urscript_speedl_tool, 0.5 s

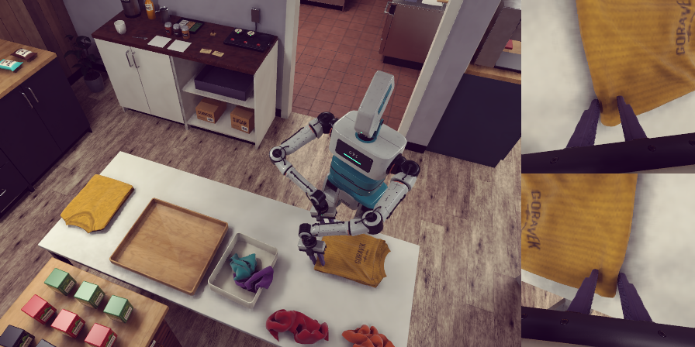R 364 1699 1016, 33 93 -15, -87 36 35, 38. L 287 1699 821, 33 93 -15, 87 -36 -34, 34. Base. Camera 1721, 0 77 64, 100 1 0

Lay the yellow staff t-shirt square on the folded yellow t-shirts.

speedl(in_tool([0.001, -0.007, 0.003, 0.15, 0.01, 0.00]), a=5) # right
rq_move(205) # right
speedl(in_tool([0.001, 0.004, 0.004, -0.14, 0.00, 0.00]), a=5) # left
rq_move(208) # left
set_base([0.000, 0.000, 0.000])
